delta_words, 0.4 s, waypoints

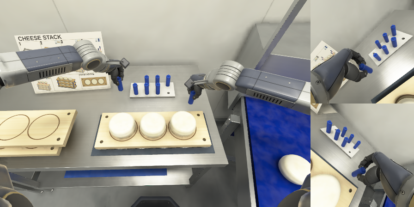R 167 494 441, -2 100 2, -22 -2 98, 17, tips 15 31 124, 24 63 125, 6 62 125, -10 42 56, -22 42 51. L -167 468 502, 2 100 1, -16 1 -99, 17, tips 15 -31 124, 23 -63 125, 7 -63 125, -10 -43 56, -22 -42 51. Base. Head 0 52. Camera 636, 0 79 62, 100 0 0

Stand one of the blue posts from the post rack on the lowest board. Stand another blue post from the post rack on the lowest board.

R right 33 down 1 near 46 tipaway 0 close 15t501513496i499494498m500494498r500500500l501499500 L left 40 down 5 near 80 cw 1 close 15t501487496i499506498m500507497r500500500l500500500 B500500500 E501500
